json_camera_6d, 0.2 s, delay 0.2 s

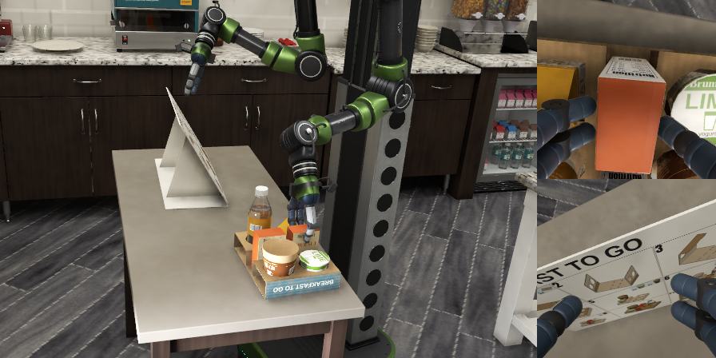R -252 -284 1974, -33 92 22, -1 -24 97, 68, tips 0 -43 146, 12 42 146, -12 42 146. L 85 131 1560, -6 92 38, 34 38 -86, 45, tips 0 31 145, 12 -31 146, -12 -31 146. Base. Camera 811, 6 -92 -38
{"right": {"position": [-0.252, -0.284, 1.974], "rotation": [-0.943, -0.320, -0.085, -0.007, -0.236, 0.972], "gripper": 0.068, "thumb": [0.000, -0.043, 0.146], "index": [0.012, 0.042, 0.146], "middle": [-0.012, 0.042, 0.146]}, "left": {"position": [0.085, 0.131, 1.560], "rotation": [0.940, -0.073, 0.334, 0.336, 0.379, -0.862], "gripper": 0.045, "thumb": [0.000, 0.031, 0.145], "index": [0.012, -0.031, 0.146], "middle": [-0.012, -0.031, 0.146]}, "base": [0.000, 0.000, 0.000]}

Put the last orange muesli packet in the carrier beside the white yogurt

{"right": {"position": [-0.252, -0.284, 1.973], "rotation": [-0.944, -0.320, -0.085, -0.007, -0.236, 0.972], "gripper": 0.069, "thumb": [0.000, -0.043, 0.146], "index": [0.012, 0.042, 0.146], "middle": [-0.012, 0.043, 0.146]}, "left": {"position": [0.088, 0.105, 1.550], "rotation": [0.940, -0.073, 0.334, 0.336, 0.379, -0.862], "gripper": 0.048, "thumb": [0.000, 0.034, 0.146], "index": [0.012, -0.032, 0.146], "middle": [-0.012, -0.032, 0.146]}, "base": [0.000, 0.000, 0.000]}
